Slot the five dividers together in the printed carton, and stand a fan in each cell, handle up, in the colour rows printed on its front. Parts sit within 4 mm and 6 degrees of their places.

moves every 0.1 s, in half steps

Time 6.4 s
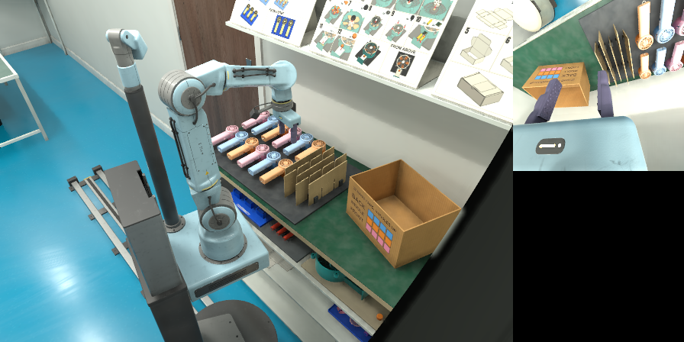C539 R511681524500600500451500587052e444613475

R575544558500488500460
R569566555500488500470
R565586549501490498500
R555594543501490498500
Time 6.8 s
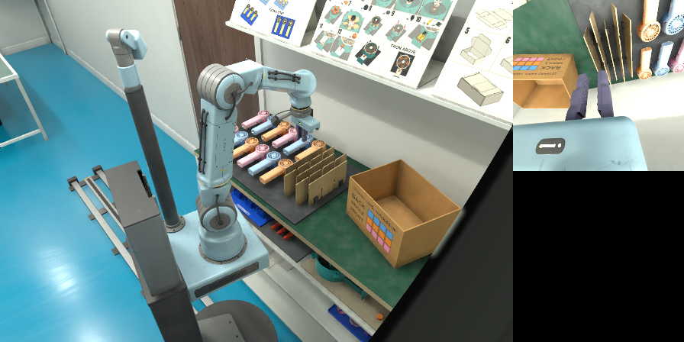C539 R526697535500600499443500582015e468614482

R549598537501492498500
R545600531501494498500
R544602529502494501500
R539598526502494501500
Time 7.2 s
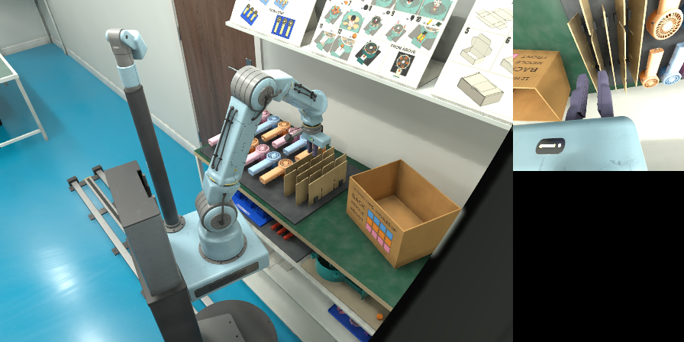C539 R536719542499600500439500579015e489621491

R533590524501494498500
R524570520
R519552515501496498500
R510528507
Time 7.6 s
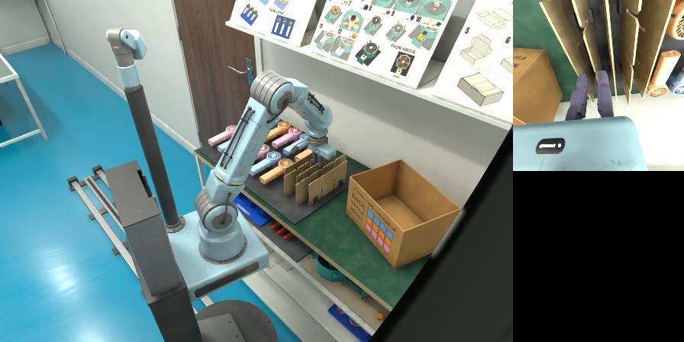C539 R541733546500600500436500577015e501629497

hold
hold
R500500500
hold
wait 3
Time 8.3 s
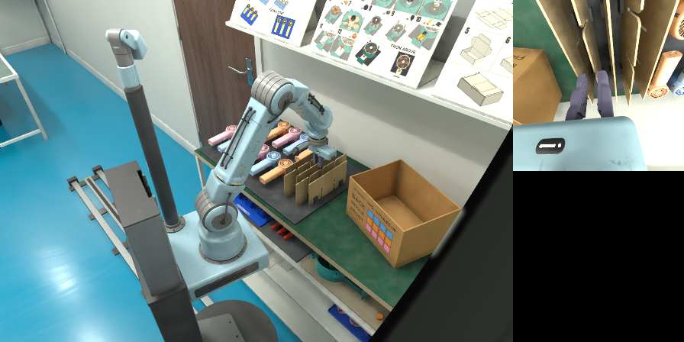C539 R541733546500600500436500577015e502629498

R505524498500502500500
R508548497
R505558498499502502500
R501556498
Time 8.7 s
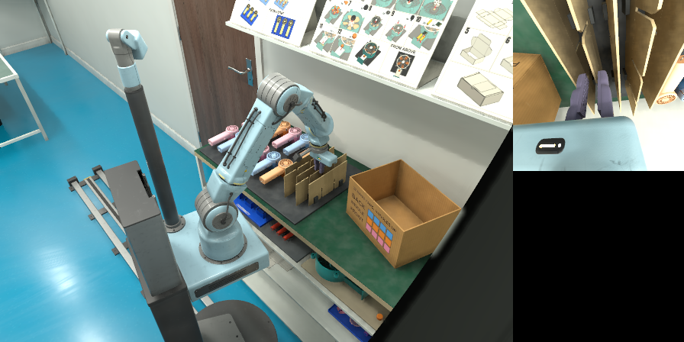C539 R542742546499600500437500578015e506633501

R500552500
R500544500
R501536498
R502526496
